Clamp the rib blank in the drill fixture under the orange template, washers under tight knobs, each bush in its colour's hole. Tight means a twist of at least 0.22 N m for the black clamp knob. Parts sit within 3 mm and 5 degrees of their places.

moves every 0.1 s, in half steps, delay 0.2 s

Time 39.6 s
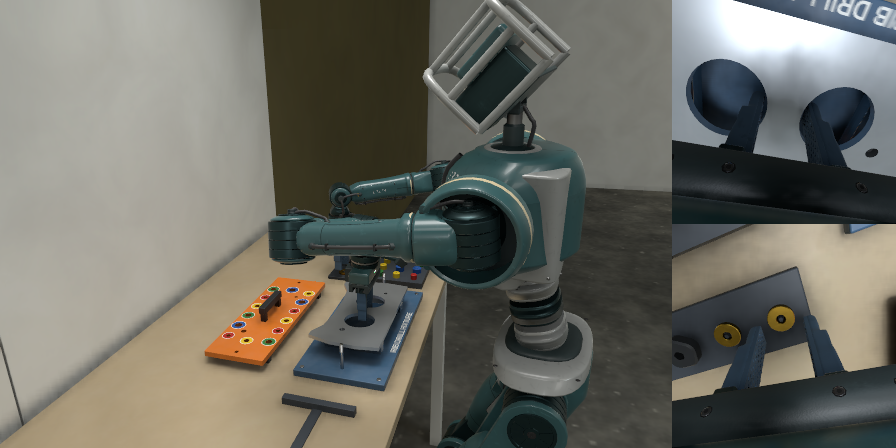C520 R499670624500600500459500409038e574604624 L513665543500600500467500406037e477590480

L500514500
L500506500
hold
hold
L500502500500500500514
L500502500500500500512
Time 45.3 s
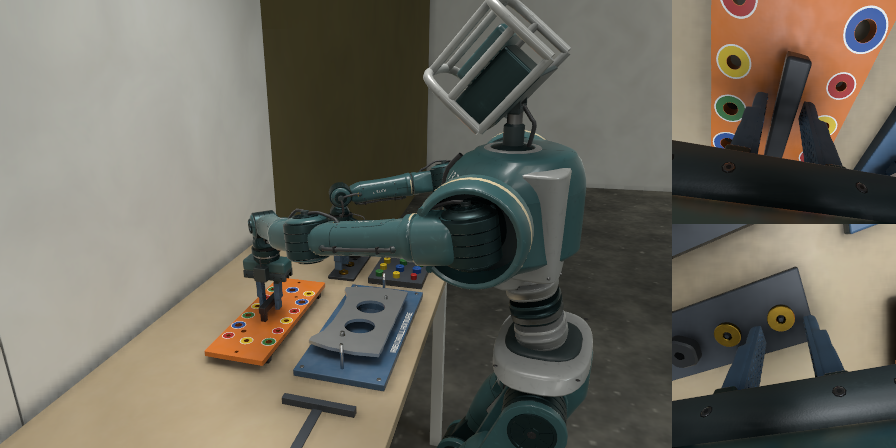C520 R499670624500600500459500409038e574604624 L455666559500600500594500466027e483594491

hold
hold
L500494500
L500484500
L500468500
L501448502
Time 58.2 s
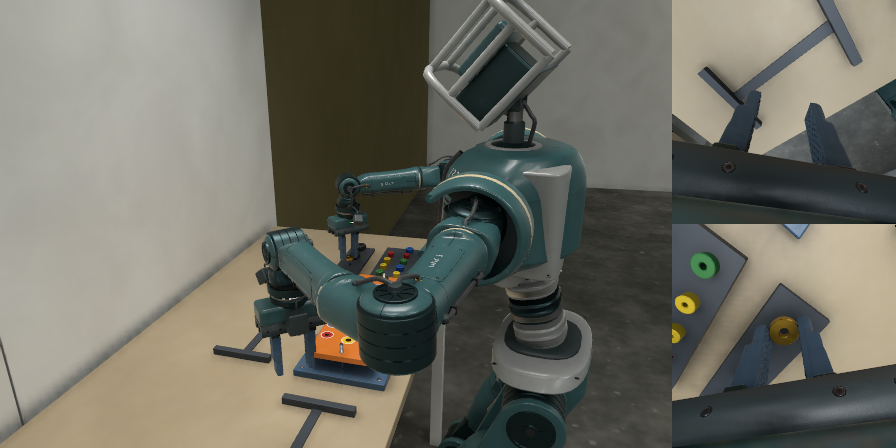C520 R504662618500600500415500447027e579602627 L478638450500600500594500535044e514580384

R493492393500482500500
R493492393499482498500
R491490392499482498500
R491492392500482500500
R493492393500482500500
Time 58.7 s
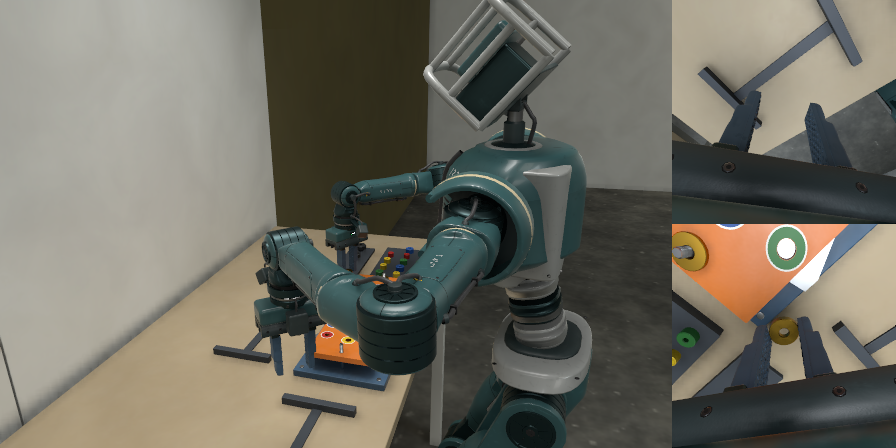C520 R502660590500600500425500434027e571605623 L478638450500600500594500535044e514580384

R493492393500482500500
R492490391498482501500
R492492391500482500500
R492492394500482500500
R492490394500482500500
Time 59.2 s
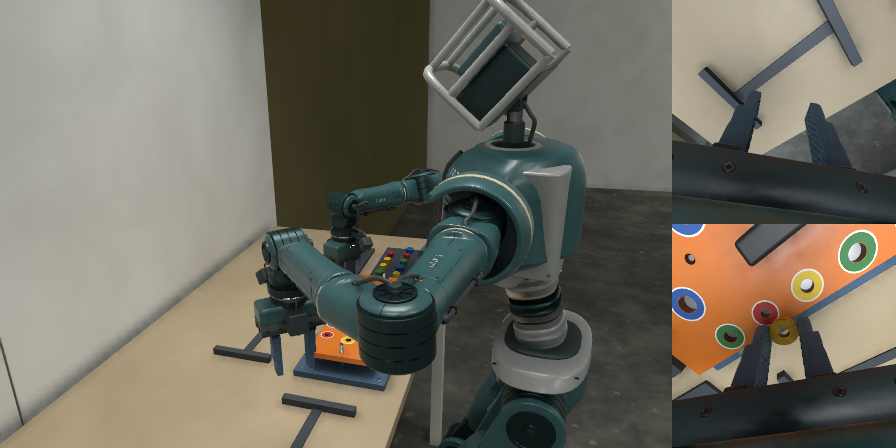C520 R500657561500600500437500422027e557607613 L478638450500600500594500535044e514580384

R492490394499482498500
R492492391498482501500e443508426
R492492391498482501500e448508422
R493492393500482500500
R492490394500484500500
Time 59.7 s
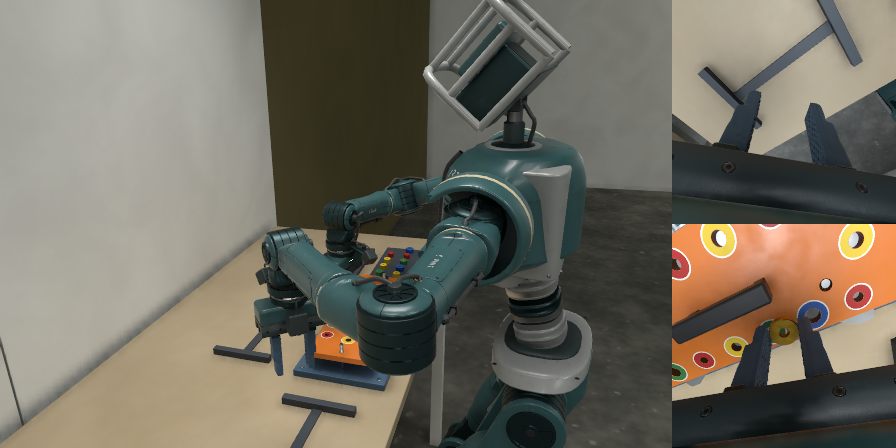C520 R498655532500600500451500413027e541609597 L478638450500600500594500535044e514580384

R491490392498484501500
R491494397498482501500
R493510421500486500500
R496526449500492500500
R499522478
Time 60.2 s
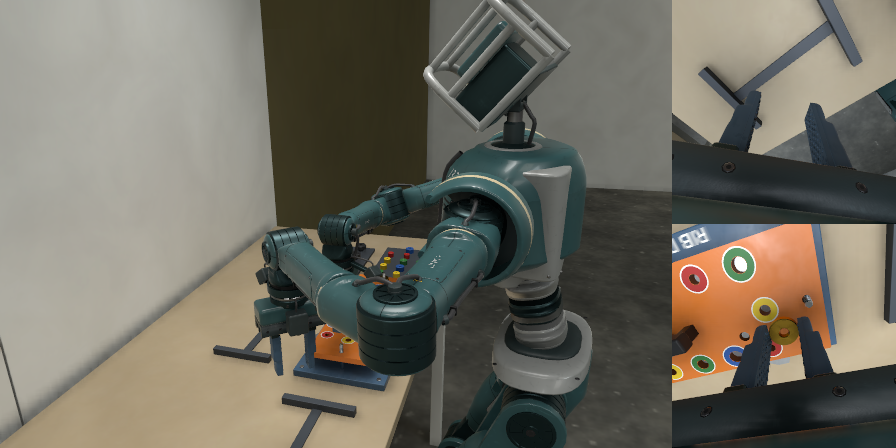C520 R497653505500600500465500406027e530607575 L478638450500600500594500535044e514581384

R500510493
hold
R500500500
hold
R501500497
R502504496
R502508496
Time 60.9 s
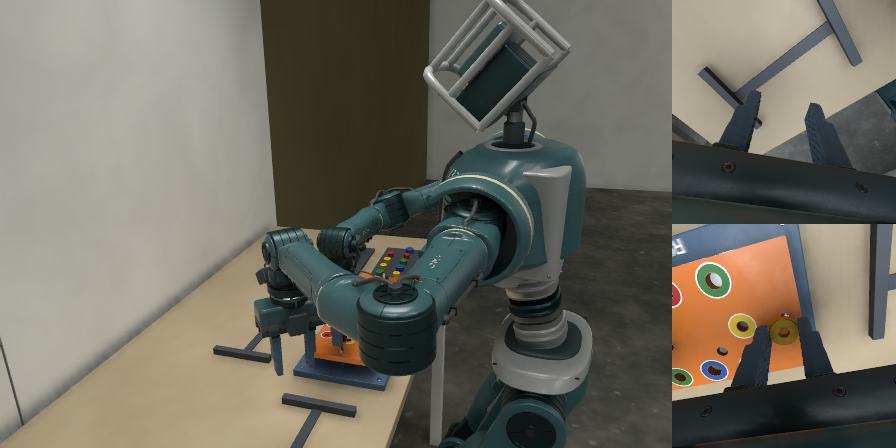C520 R496657500500600500467500406027e529608568 L478638450500600500594500535044e514581384

R502510499
R500516500
R500520500e506516499
R500522500
R500520500
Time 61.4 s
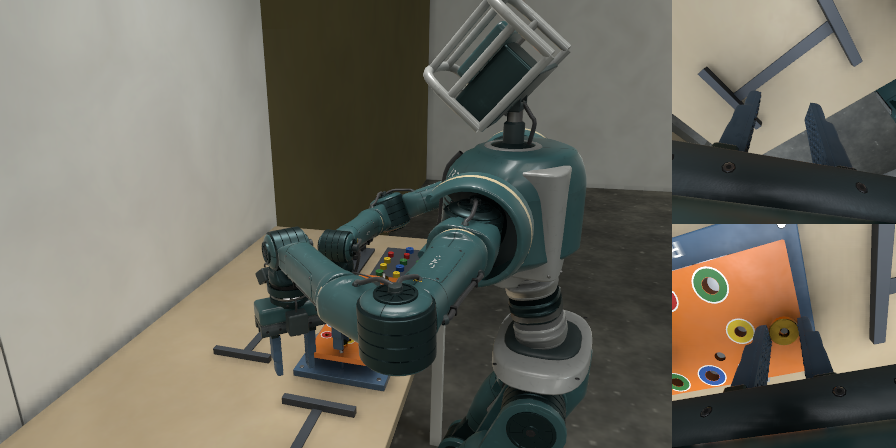C520 R497659500500600500467500406027e529609568 L478638450500600500594500535044e514581384

R500512500
hold
R500502500
hold
R500502500500500500517
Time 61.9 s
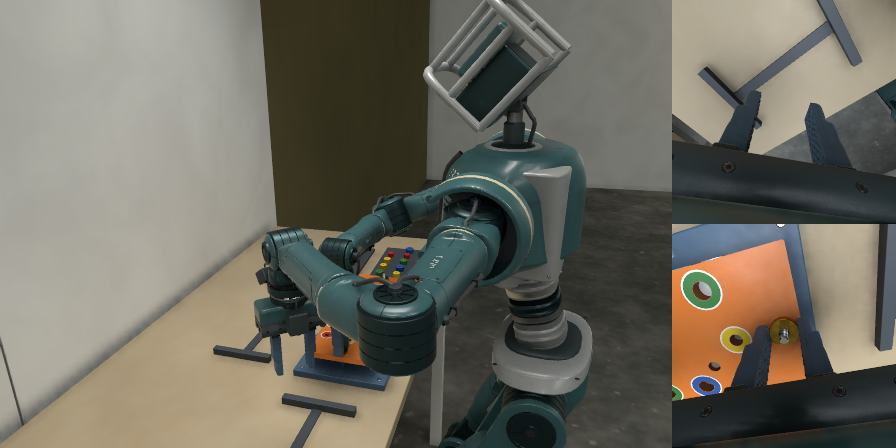C520 R497663500500600500467500406027e530611568 L478638450500600500594500535044e514581384

hold
hold
hold
R500496500
R500476500
R500452504
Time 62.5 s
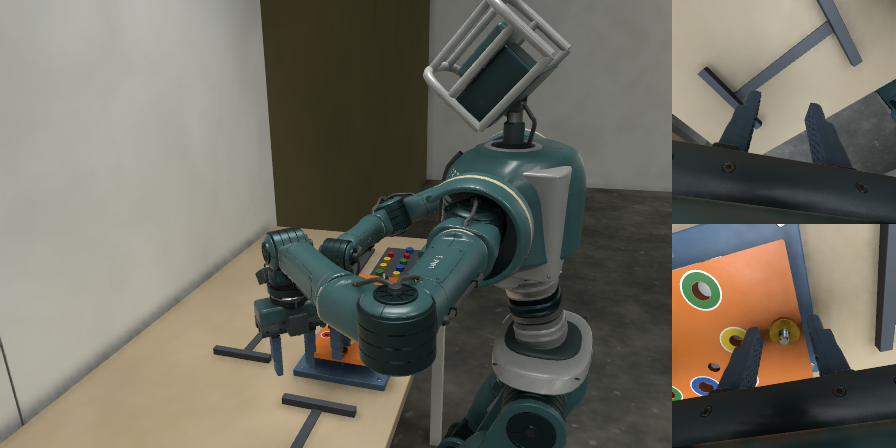C520 R497663500500600500467500406044e530611568 L478638450500600500594500535044e514581384

R501432522
R506428547500502500500e493450548
R508454578500506500500
R510488601500508500500
R511510611502508499500
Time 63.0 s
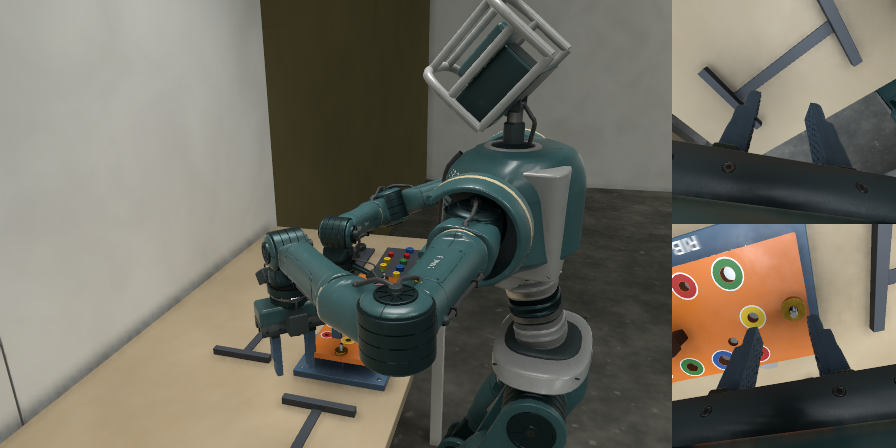C520 R497651504500600500466500406044e529605573 L478638450500600500594500535044e514581384

R511512611502508499500
R512512609499508498500
R510512610499508498500
R511512611500508500500
R511512611500508500500
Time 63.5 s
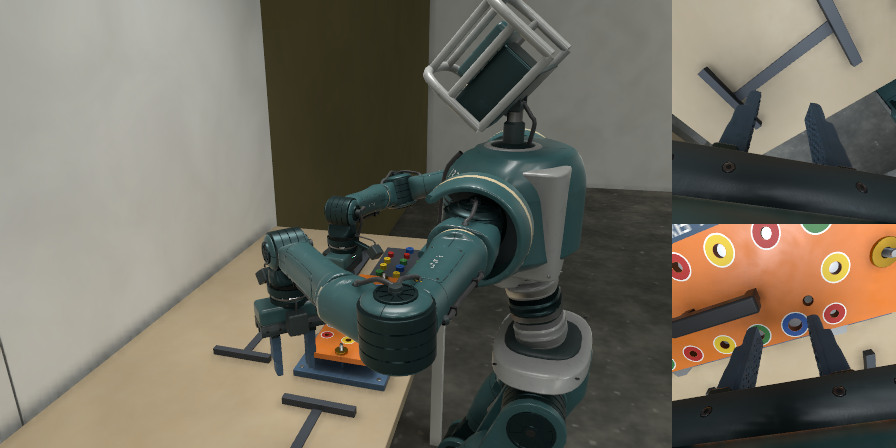C520 R500651532500600500459500409044e539603597 L478638450500600500594500535044e514581384

R510512610500508500500
R510512610502508499500
R510512610502508499500
R509512611500508500500
R510512612500508500500
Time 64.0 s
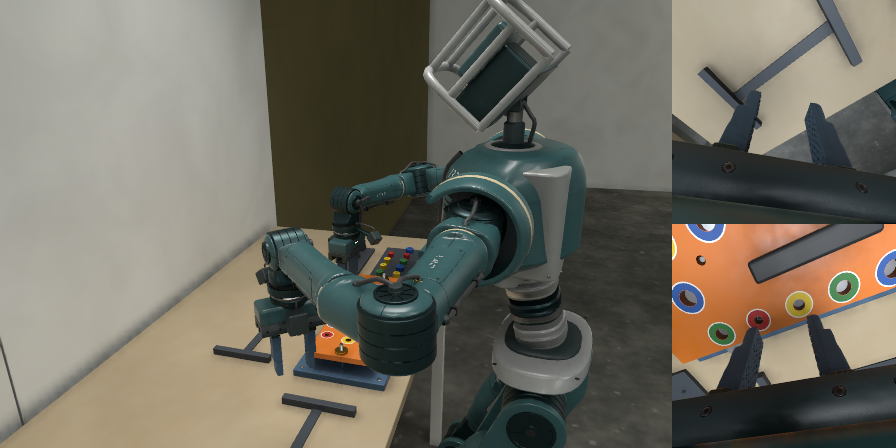C520 R502654561500600500453500412044e556602615 L478638450500600500594500535044e514581384

R510512610500508500500
R510512610500508500500
R509512611500508500500
R509512611501508502500
R509512611501508502500
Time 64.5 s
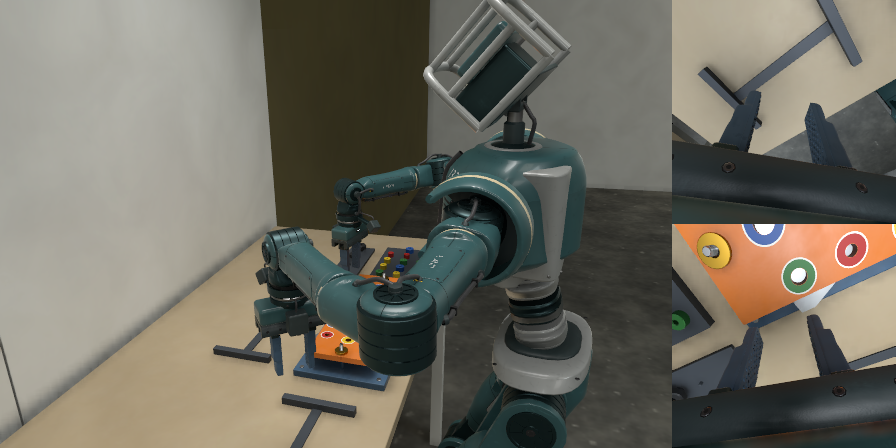C520 R505657590500600499447500415044e572599625 L478638450500600500594500535044e514581384

R511512611500508500500
R510510610500508500500
R509512611501508502500
R509512611501508502500
R509512611500508500500
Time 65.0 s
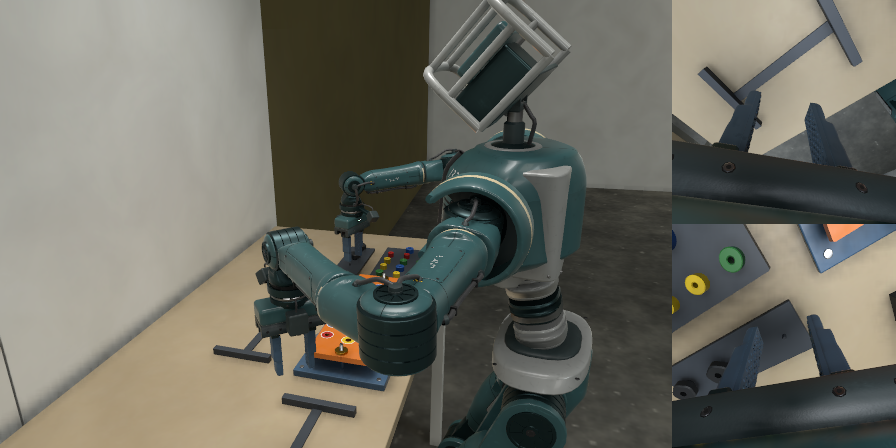C520 R507660620500600499441499419044e582598629 L478638450500600500594500535044e514581384

R508512606502508499500
R506524582503506501500
R502532552
R502526524
R501510509500502500500
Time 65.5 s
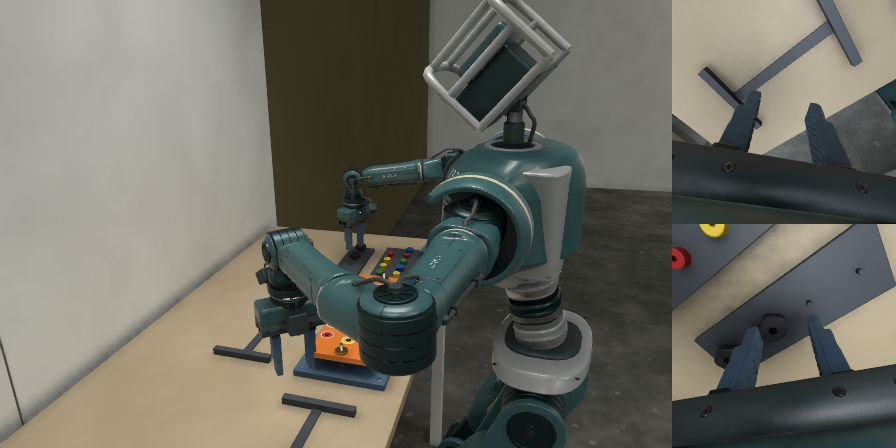C520 R510664647500600500436500423044e582598629 L478638450500600500594500535044e514581384

hold
hold
hold
hold
R500510500
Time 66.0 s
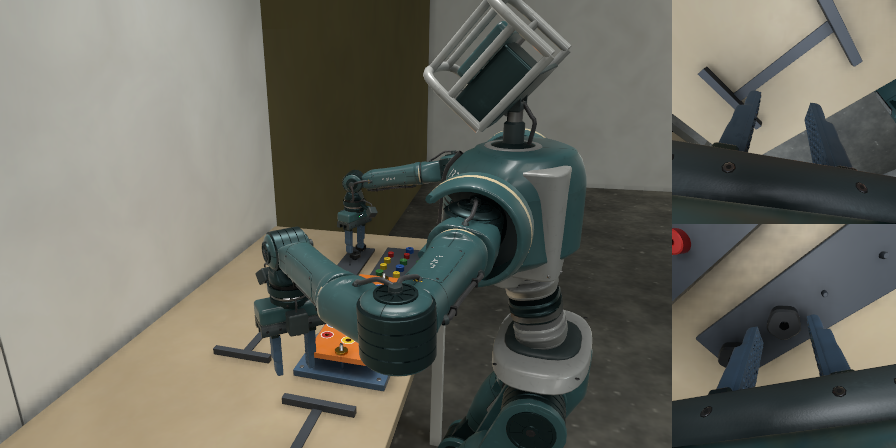C520 R510668650500600499435500424044e580599628 L478638450500600500594500535044e514581384

R500522500500498500500
R499528498
R497526499501498502500
R500516500
hold
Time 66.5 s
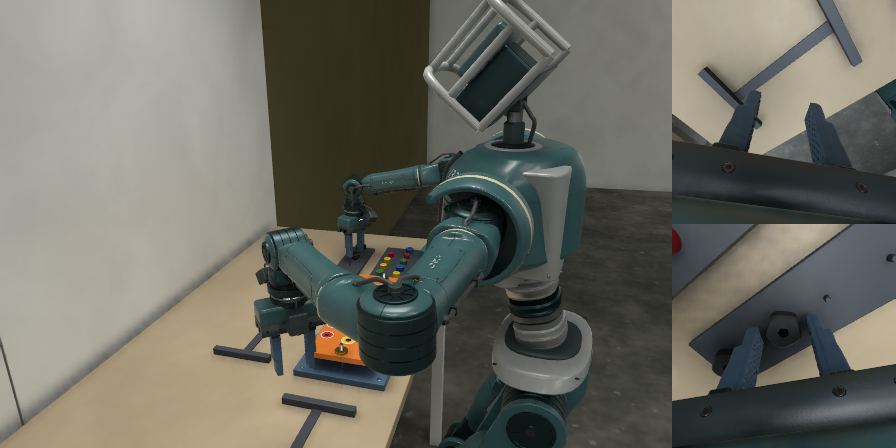C520 R510672650500600500436500423044e580600627 L478638450500600500594500535044e514581384

hold
R500500500500500500475
hold
hold
hold
hold
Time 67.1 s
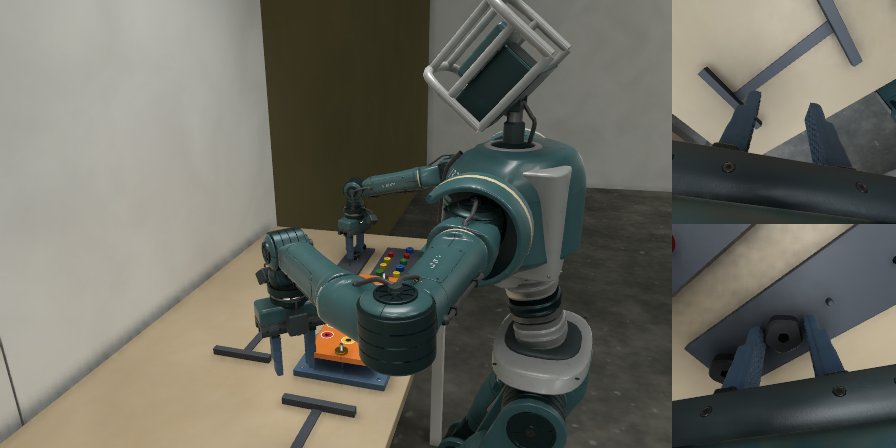C520 R510673650500600500436500423033e580601627 L478638450500600500594500535044e514581384

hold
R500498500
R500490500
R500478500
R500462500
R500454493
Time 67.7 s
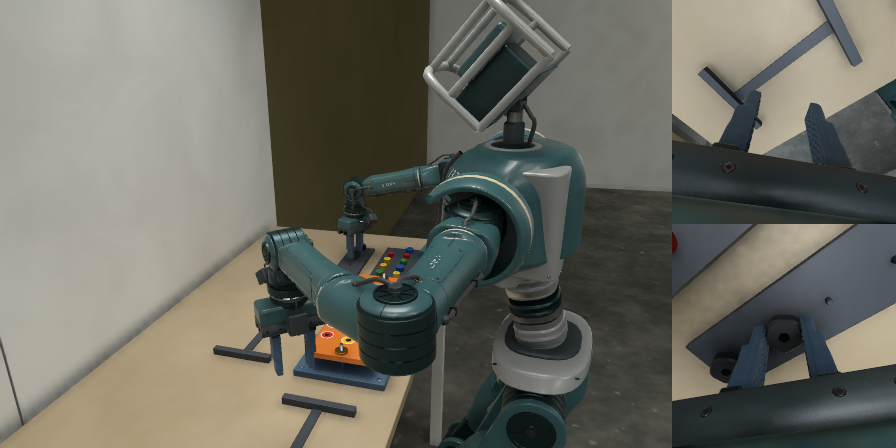C520 R510672650500600500436500423031e580601627 L478638450500600500594500535044e514581384

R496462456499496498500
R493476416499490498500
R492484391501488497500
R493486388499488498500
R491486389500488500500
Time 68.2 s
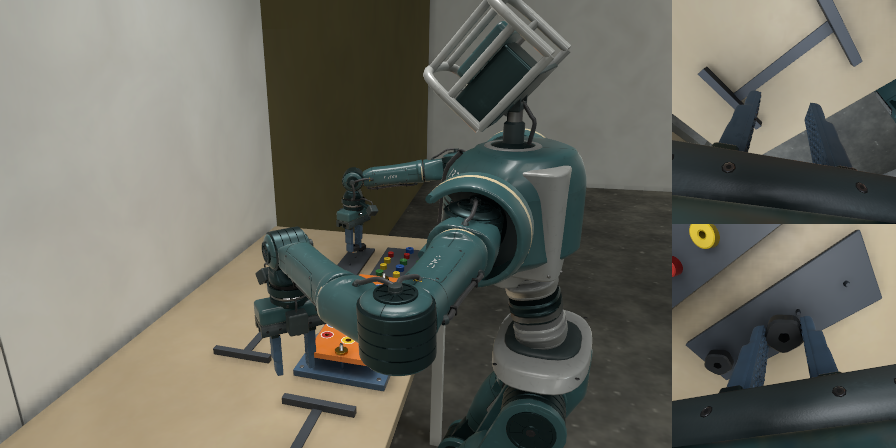C520 R509663638500600500439500420032e582597629 L478638450500600500594500535044e514581384

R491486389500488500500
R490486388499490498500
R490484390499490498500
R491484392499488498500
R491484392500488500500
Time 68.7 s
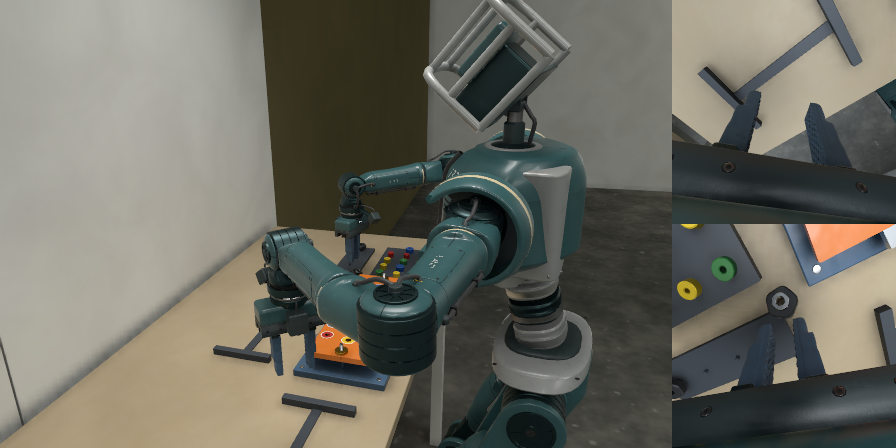C520 R506659609500600500447501415019e580598628 L478638450500600500594500535044e514581384

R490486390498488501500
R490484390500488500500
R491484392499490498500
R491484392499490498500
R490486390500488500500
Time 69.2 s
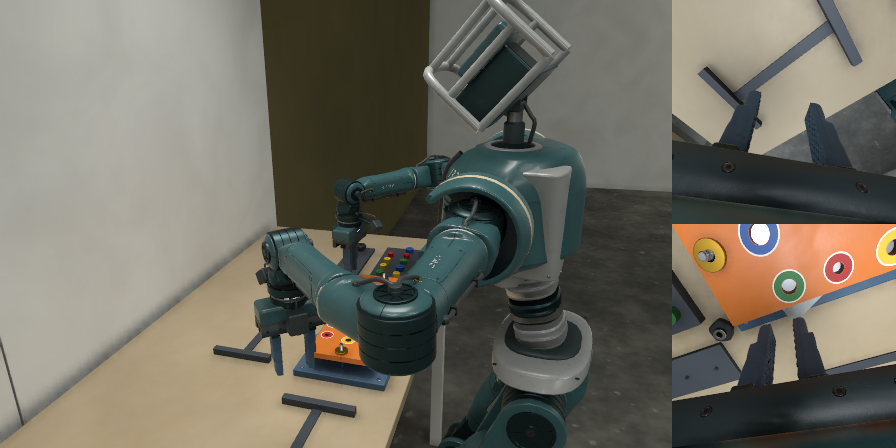C520 R504655581500600501457500410019e568600623 L478638450500600500594500535044e514581384

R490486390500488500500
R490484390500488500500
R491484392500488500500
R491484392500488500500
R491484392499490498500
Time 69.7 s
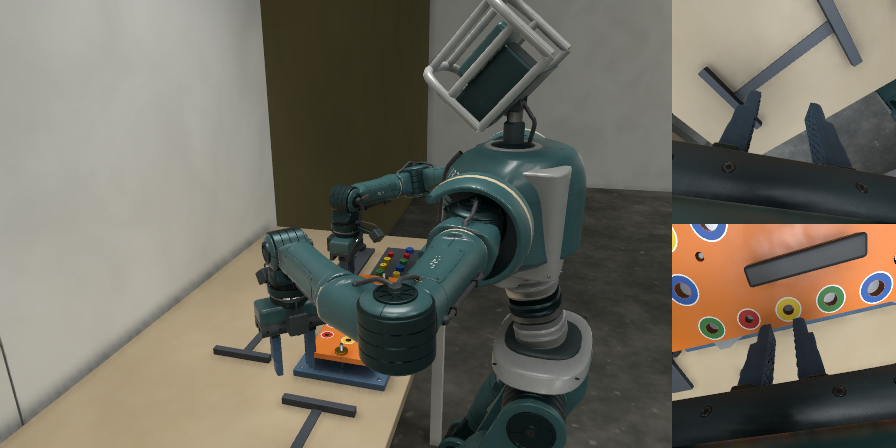C520 R501651552500600501466500406019e551602611 L478638450500600500594500535044e514581384

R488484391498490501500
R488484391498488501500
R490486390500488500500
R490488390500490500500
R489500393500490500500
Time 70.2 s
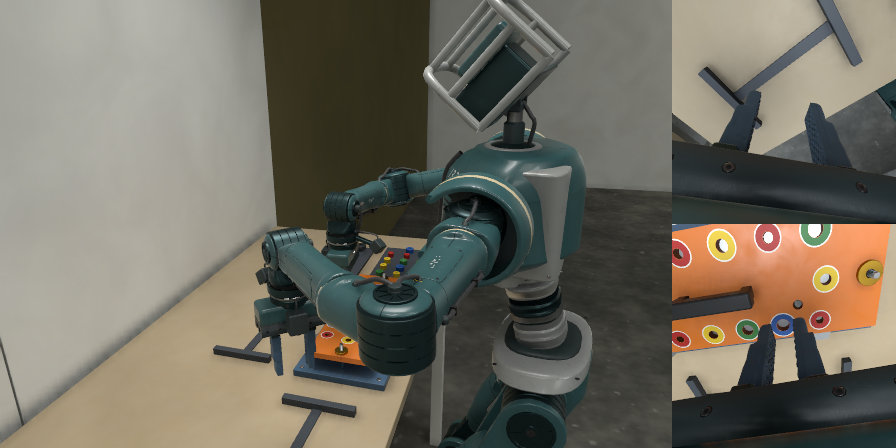C520 R499646523500600500476500403019e535601592 L478638450500600500594500535044e514581384

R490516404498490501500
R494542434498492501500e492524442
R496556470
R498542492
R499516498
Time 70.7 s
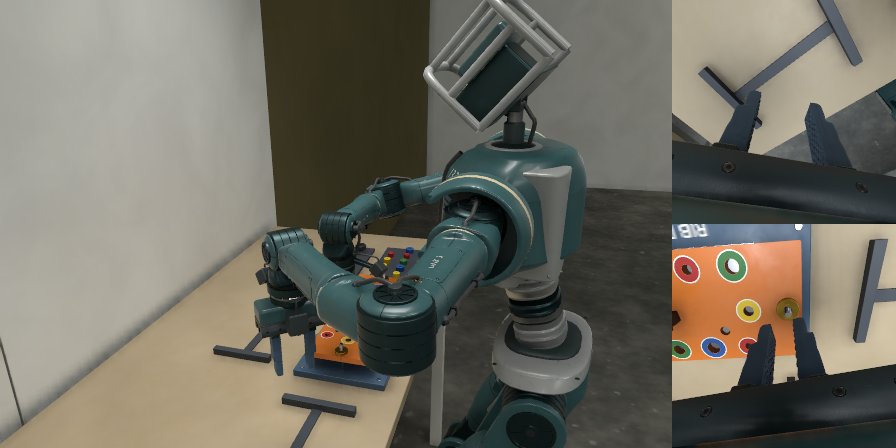C520 R497651500500600500484500401019e527601570 L478638450500600500594500535044e514581384

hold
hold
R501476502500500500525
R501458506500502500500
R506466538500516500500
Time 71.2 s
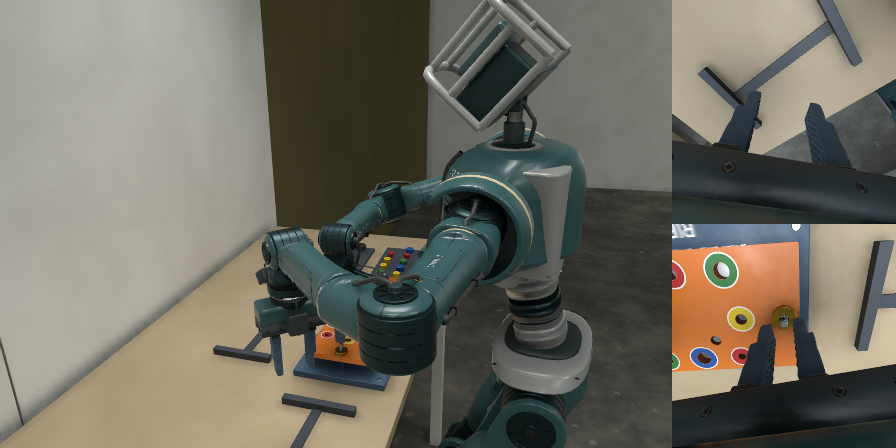C520 R497655500500600500484500401019e527604569 L478638450500600500594500535044e514581384

R511490575500530500500
R513502599500538500500
R515504598500538500500e538514586
R514502596500538500500e542512580
R514504596501538497500e547512577
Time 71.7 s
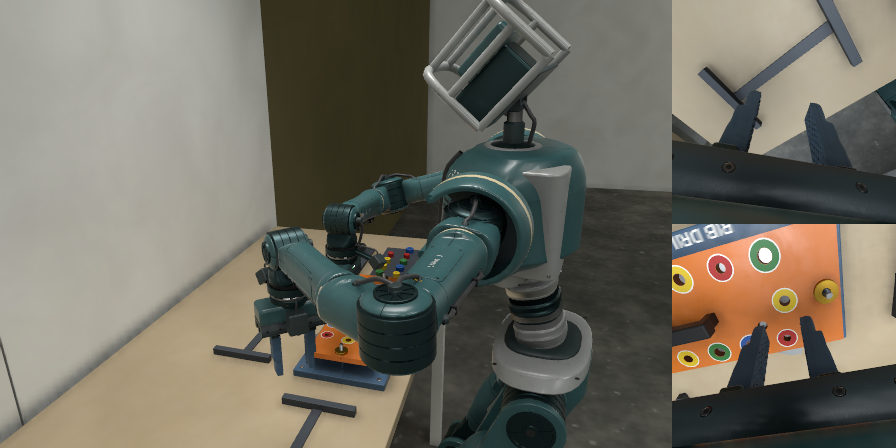C520 R499649515499600500463500407035e530602581 L478638450500600500594500535044e514581384

R515504598501540497500
R515504598500540500500
R514502596500538500500
R514504596502538499500
R514504596502538499500
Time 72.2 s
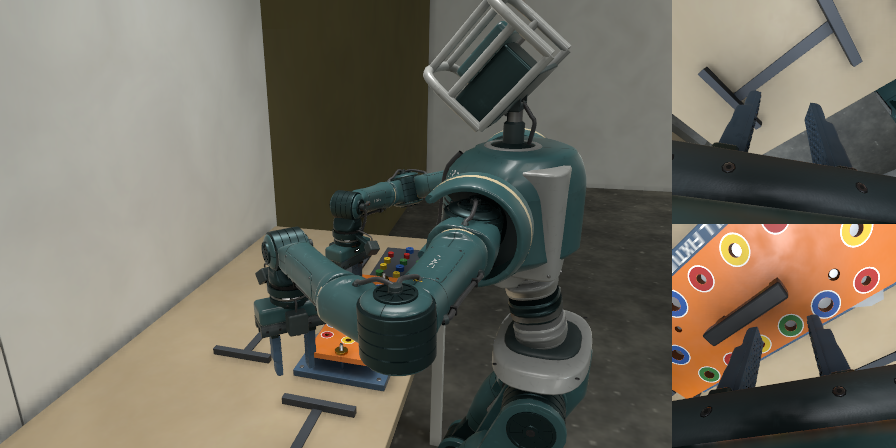C520 R503650541499600499433499426044e543604601 L478638450500600500594500535044e514581384

R514502596500538500500
R514502596500538500500
R514504596500538500500
R513504594500538500500
R514504596500540500500
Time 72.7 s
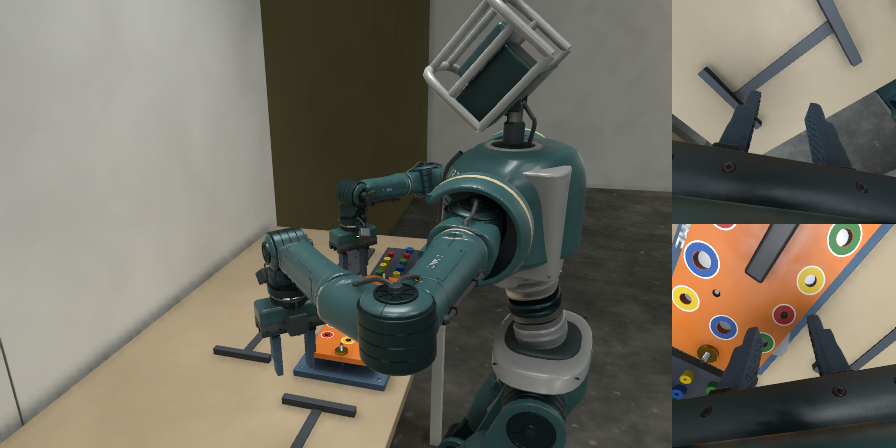C520 R506651566500600500412500453044e559603617 L478638450500600500594500535044e514581384

R514502596500540500500
R514502596500538500500
R512506597500538500500
R513514594500538500500
R511548579500532500500
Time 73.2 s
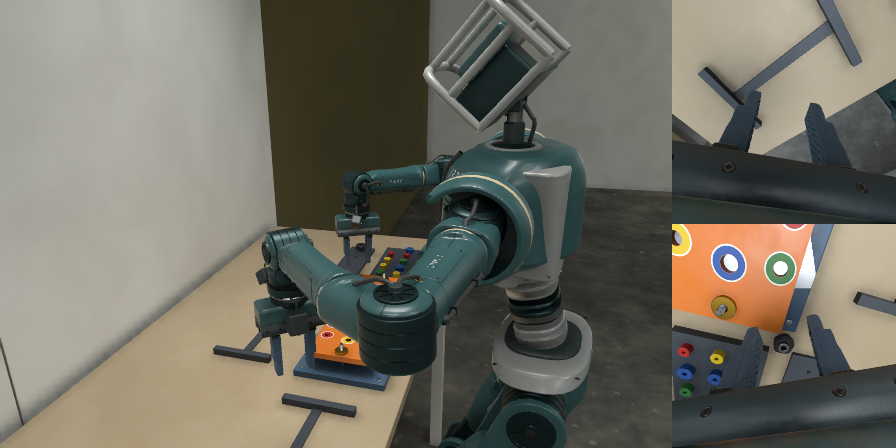C520 R509652592500600500401499486044e575601626 L478638450500600500594500535044e514581384

R507574560502524499500
R503560533502512499500
R500524512500504500500
hold
R502500499
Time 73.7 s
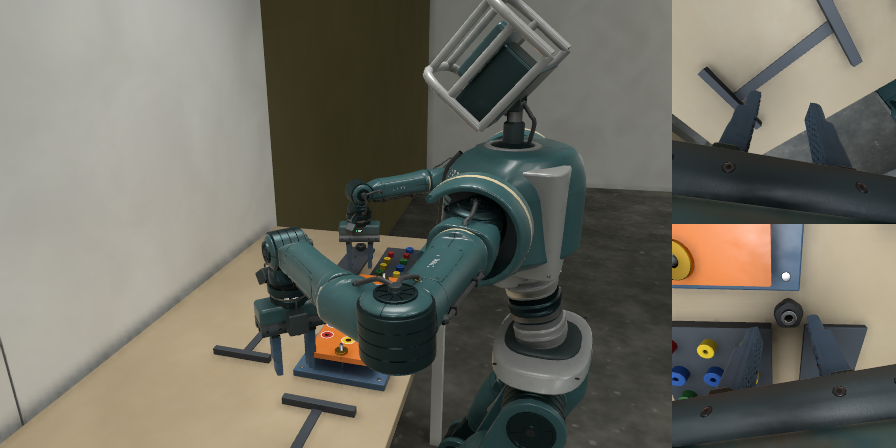C520 R511664607500600500400500508044e584603628 L478638450500600500594500535044e514581384

hold
hold
R500490500492504502496
R501482502484510505500
R502486503477514509500
R503494505471516510500
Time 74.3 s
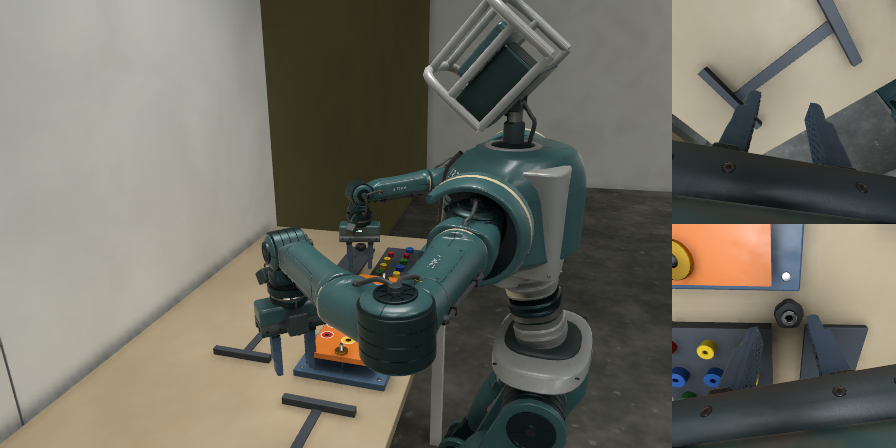C520 R512663607500600498400500509040e585603628 L478638450500600500594500535044e514581384

R501498506469518511500
R501498506469520511500
R501500506469518511500
R501498506469518511500
R501498506469518511500
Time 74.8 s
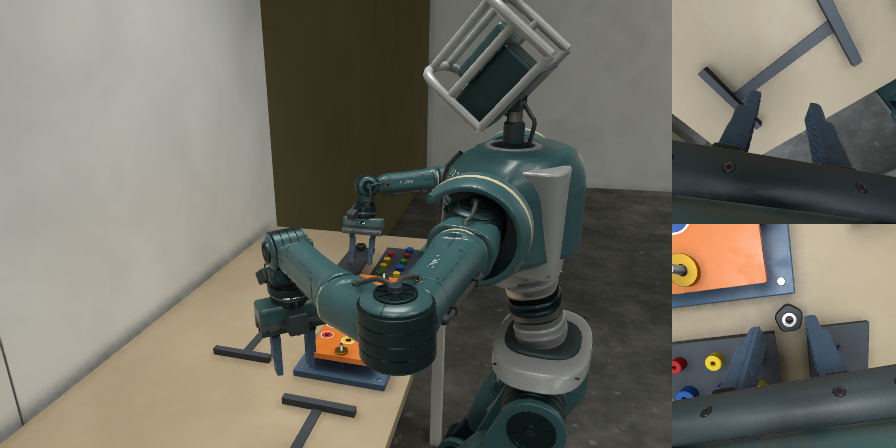C520 R512661609489596475403496524040e593603629 L478638450500600500594500535044e514581384

R501498506469518511500
R501500509469518511500
R501500509469518511500
R501504509469518511500
R501510509471516510500
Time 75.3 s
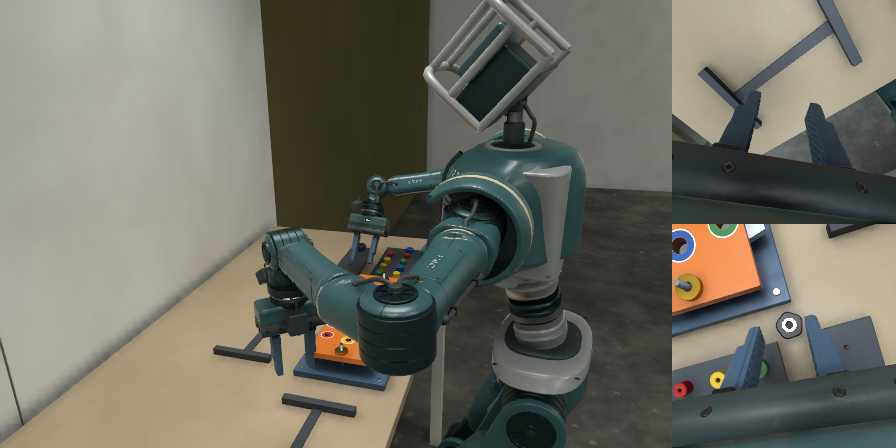C520 R513661610475584452409496541040e601604629 L478638450500600500594500535044e514581384

R500532507481512507500
R499548503490506503500
R500538500496502500500
R500514500
hold
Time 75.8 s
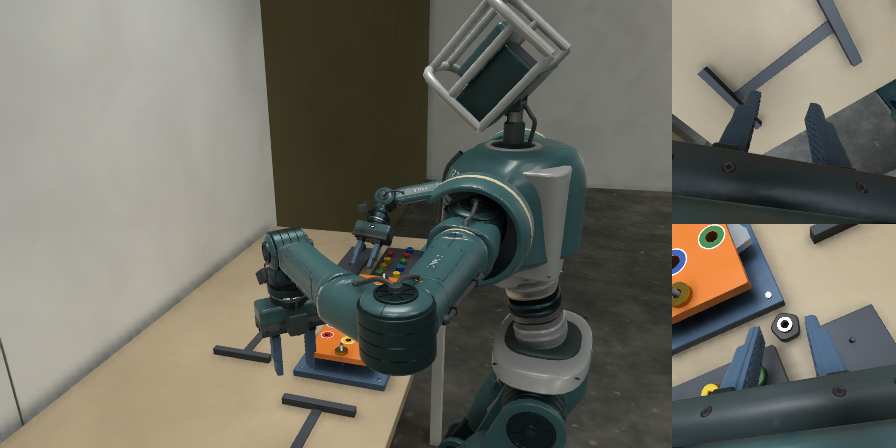C520 R513667612463571440415500552040e604608627 L478638450500600500594500535044e514581384

hold
R496512493
R493522488
R490526483
R491522484
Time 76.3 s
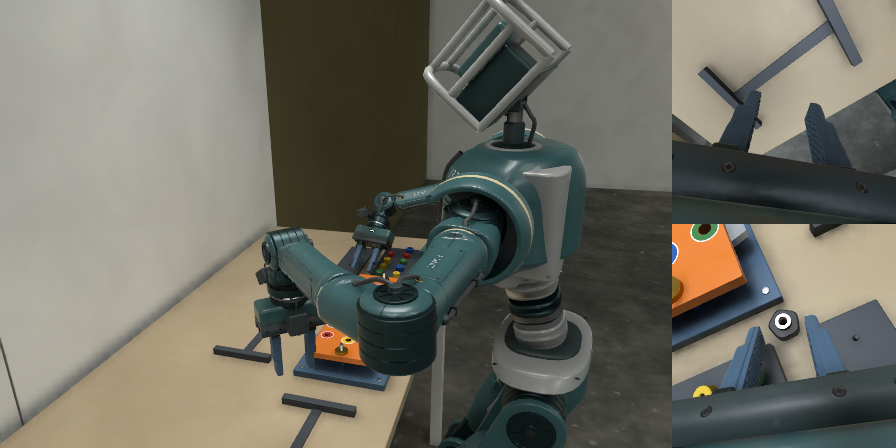C520 R513670612463571440415500553040e603609627 L478638450500600500594500535044e514581384

R491520484
R491518484
R494512490
hold
hold
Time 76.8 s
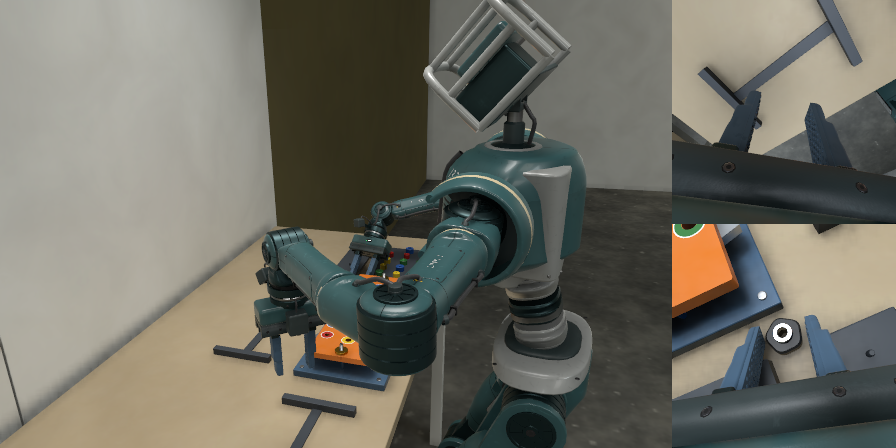C520 R510675607463571440415500552040e601613626 L478638450500600500594500535044e514581384

hold
R500500500500500500480
hold
hold
hold
R500482500
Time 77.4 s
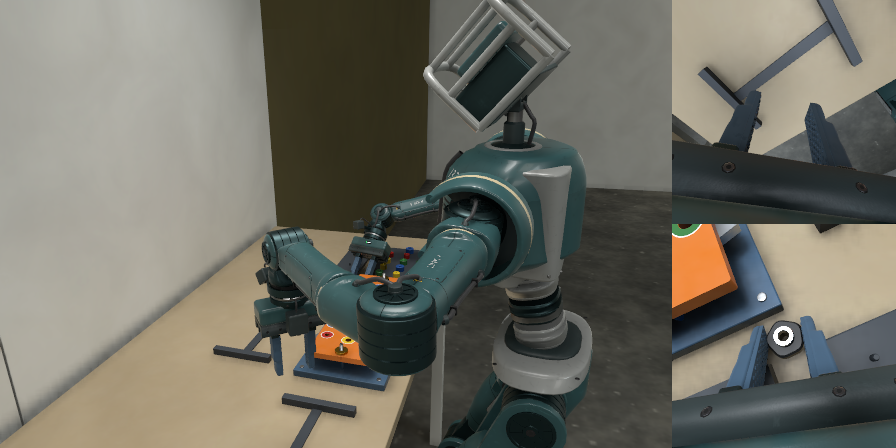C520 R510676607463571440415500552032e600613625 L478638450500600500594500535044e514581384

R500450500
R497438499507500496500
R493452500519500489500
R487476498527498482500
R484490500532498479500
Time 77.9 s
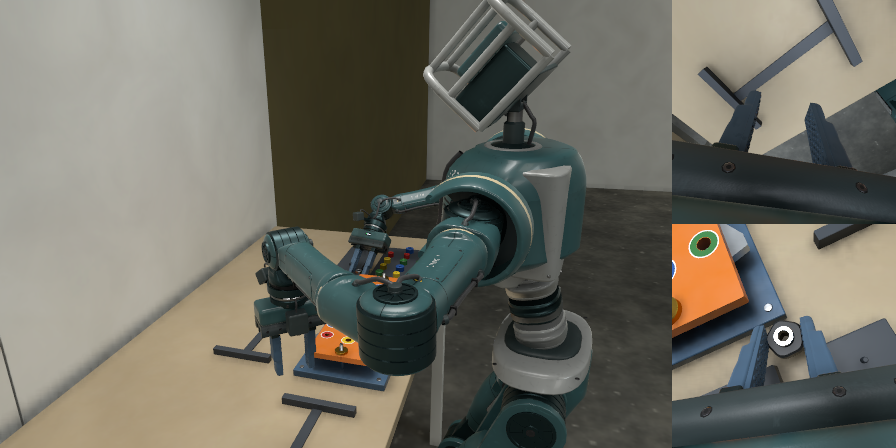C520 R510668607464572441415500553031e602610627 L478638450500600500594500535044e514581384

R484500500534500478500
R484502500535500480500
R485502502533498481500
R485500502532498479500
R485500502534500478500
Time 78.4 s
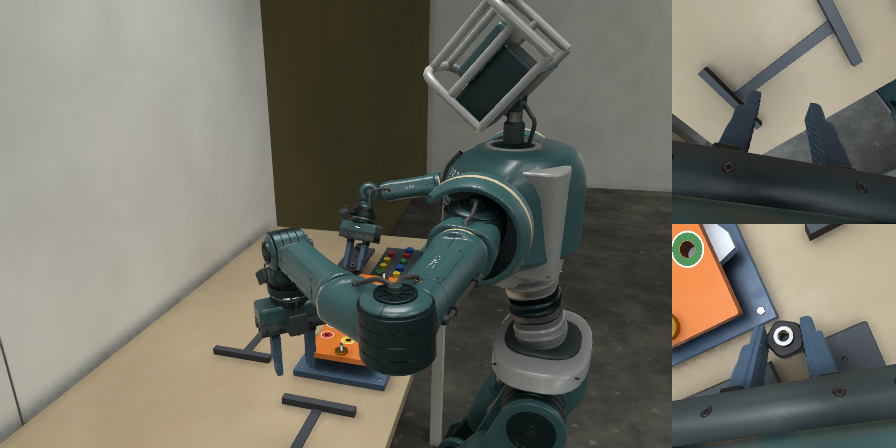C520 R506665607478591464415500552031e593606628 L478638450500600500594500535044e514581384

R485500502535500480500
R485500502535498480500
R487500501532498479500
R484500500532500479500
R485500502535500480500
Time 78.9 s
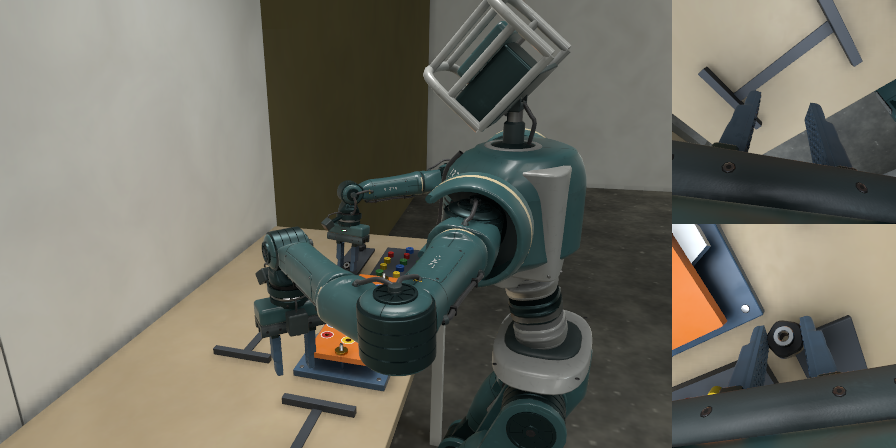C520 R502665607496600493414500551031e578604626 L478638450500600500594500535044e514581384

R485502502535498480500
R485502502533498481500
R484502500533500481500
R484500500533500481500
R484500500535498480500
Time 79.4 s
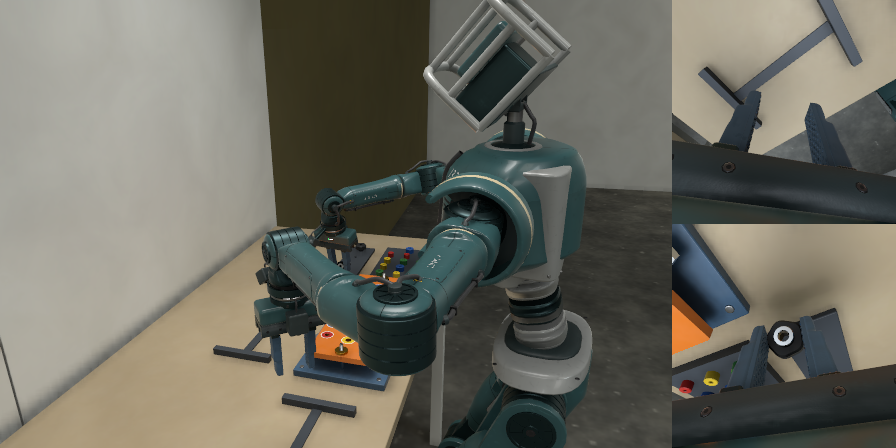C520 R498665608513596523413500550031e562603619 L478638450500600500594500535044e514581384

R484500500535498480500
R484504500533498481500
R484510500533500481500e443496441
R488526500526500485500e452500445
R491548501516500491500
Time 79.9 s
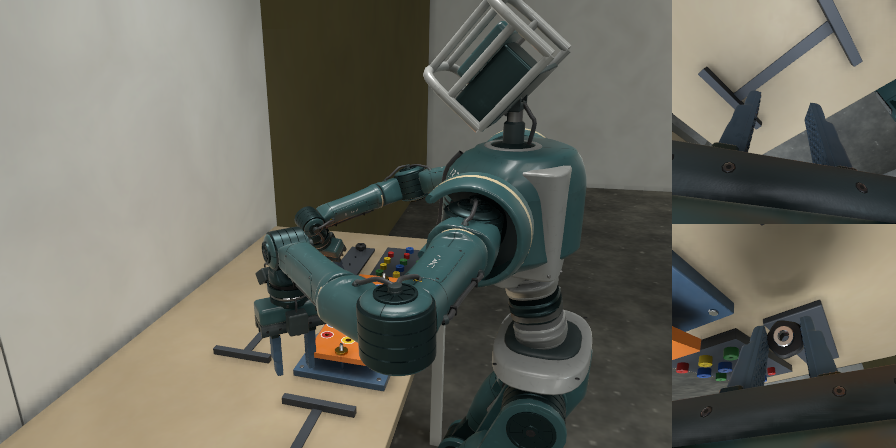C520 R494665608529581551413500549031e546603606 L478638450500600500594500535044e514581384

R497552499
R500530500
hold
hold
hold
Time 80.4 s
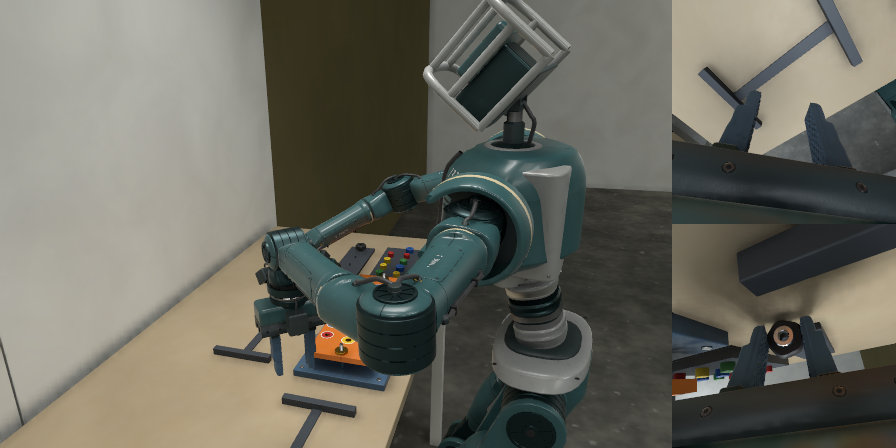C520 R492674608534572561413500549031e539606596 L478638450500600500594500535044e514581384

R499504498
R499508498
R500512500
R500510500
R500508500
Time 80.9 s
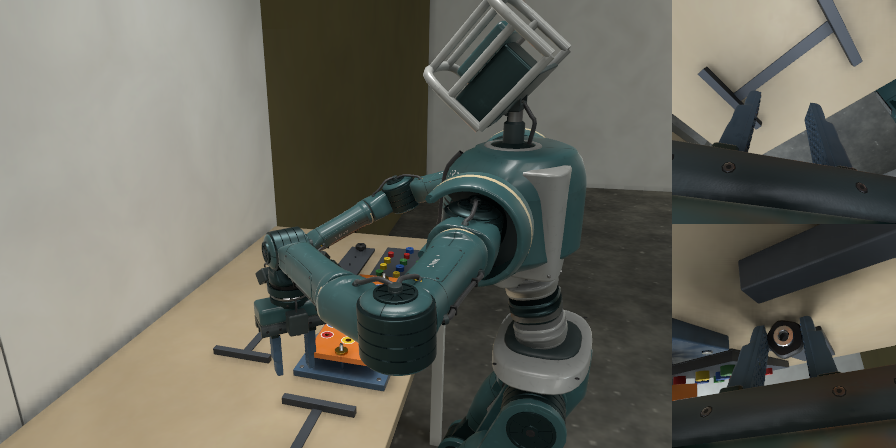C520 R492675608534572561413500549031e539606596 L478638450500600500594500535044e514581384

hold
hold
R500508500498500501516
hold
hold
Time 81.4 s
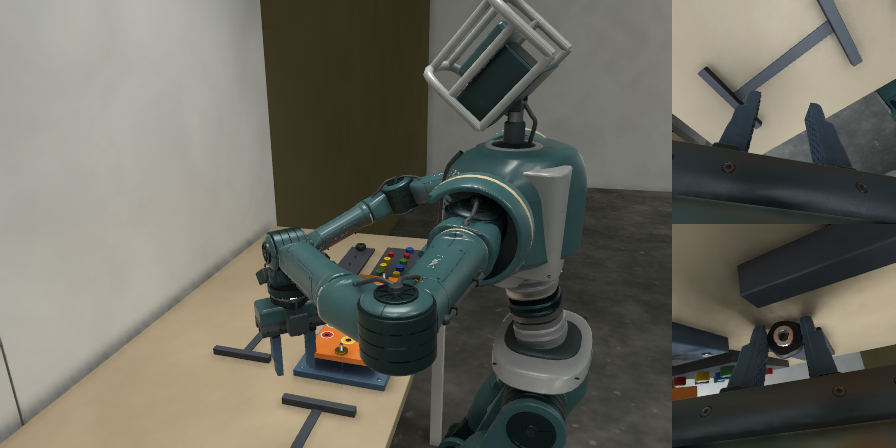C520 R492675608534571561413500549031e539606595 L478638450500600500594500535044e514580384

hold
hold
hold
R504488500
R506458499
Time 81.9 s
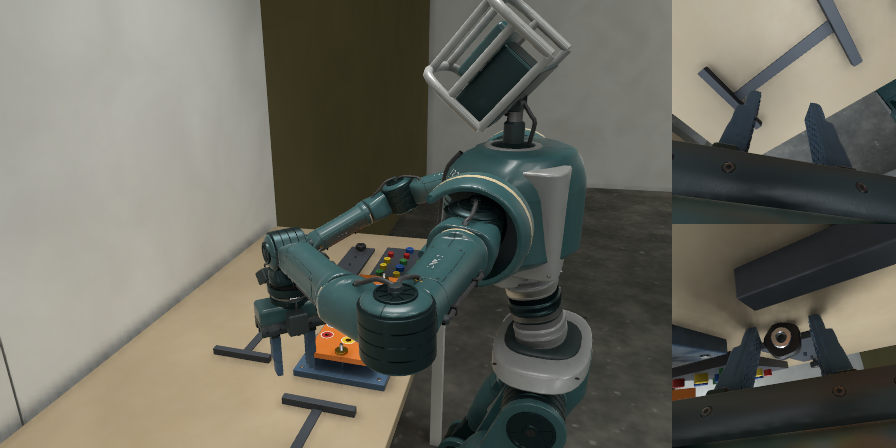C520 R491676608534572561413499549046e539606595 L478638450500600500594500535044e514581384

R503434501495500503500
R501434502486500508500
R500454504478500513500e526460549
R503476505470500515500e535464552
R505492504468500516500
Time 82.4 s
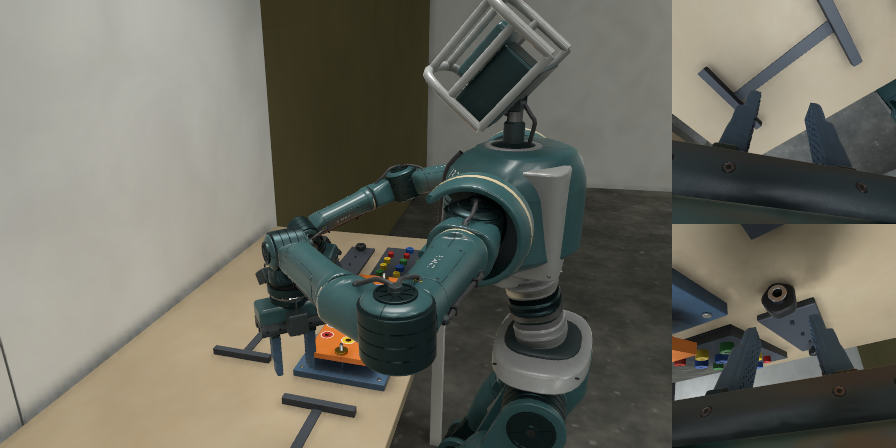C520 R492664608531577556413500549047e541600602 L478638450500600500594500535044e514581384

R502498503467500519500
R502500503467500519500
R502500503467500519500
R502500503465500520500
R502500503465500520500
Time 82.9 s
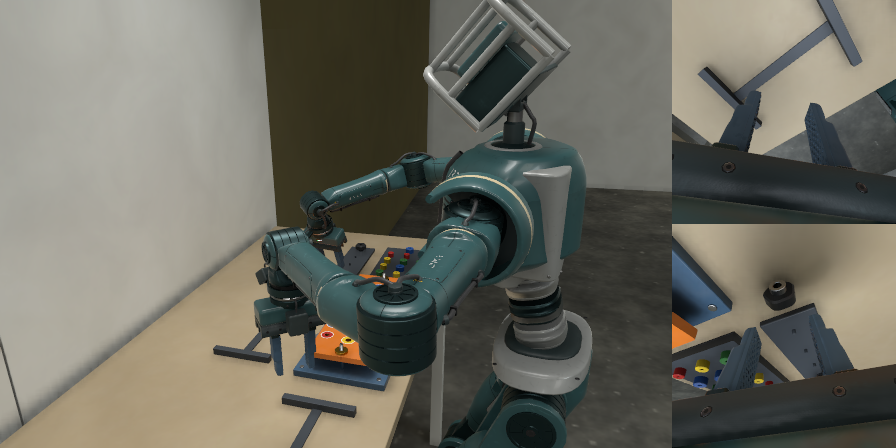C520 R492662609517593531413500549047e552595614 L478638450500600500594500535044e514581384

R500500504467500519500e550514526
R500500504467500519500
R502500503467500519500
R502498503467500519500
R502498503467500519500
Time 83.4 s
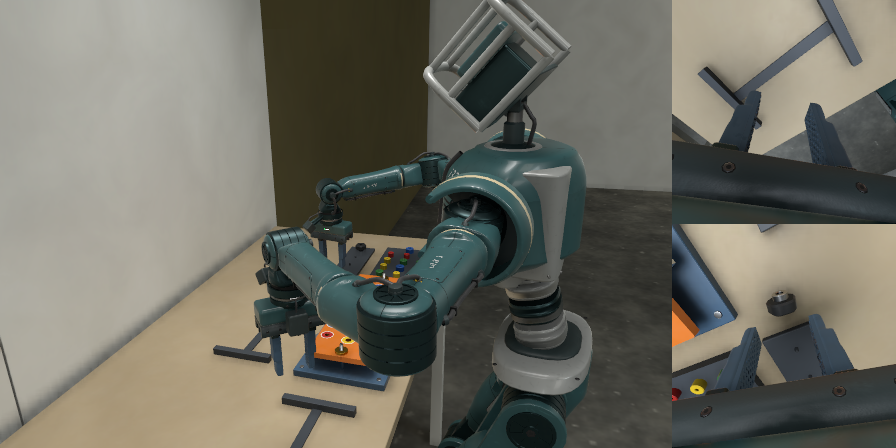C520 R493662610501600501413500549047e565598622 L478638450500600500594500535044e514581384

R500498504467500519500
R502500503467500519500
R502500503467500519500
R501500506467500519500
R501498506465500520500
